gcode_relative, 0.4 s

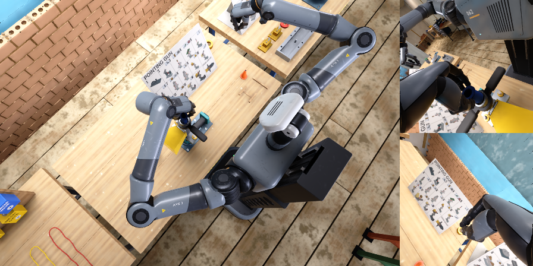R 468 -371 395, -1 0 -100, 94 35 -1, 0, tips 14 39 122, 24 48 124, 6 44 69, -13 41 61. L 391 92 370, 3 -1 -100, 43 90 1, 29, tips 17 -23 123, 26 -69 124, 6 -69 125, -13 -40 62. Base. Camera 111 330 1302, 18 -23 -96, -78 -63 0

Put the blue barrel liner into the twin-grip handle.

T1 G91 G1 X0.0 Y0.0 Z0.0 A0.0 B0.0 C0.0 S0.6
T2 G91 G1 X-0.3 Y1.0 Z-2.1 A-1.0 B-1.5 C0.1 S14.7
